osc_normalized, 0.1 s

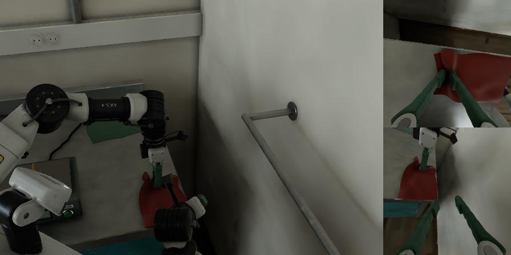R 602 -77 997, 77 23 -60, 60 -59 54, 44. L 725 124 895, 1 -3 -100, -73 -68 2, 10. Camera -129 -471 1878, 70 39 -59, 49 -87 2

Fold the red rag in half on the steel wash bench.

[0.000, 0.000, 0.000, 0.000, 0.000, 0.000, 0.29, -0.007, -0.007, -0.002, 0.000, 0.000, 0.000, 0.86]
